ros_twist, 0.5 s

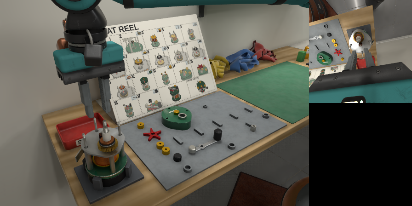R 807 316 173, 0 0 -100, 64 77 0, 24. Camera 579 667 409, 26 -83 -49, -96 -29 -2

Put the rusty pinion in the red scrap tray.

twist: {linear: {x: 0.001, y: 0.001, z: -0.049}, angular: {x: 0.00, y: 0.00, z: -0.01}}
gripper: {position: 0.024}
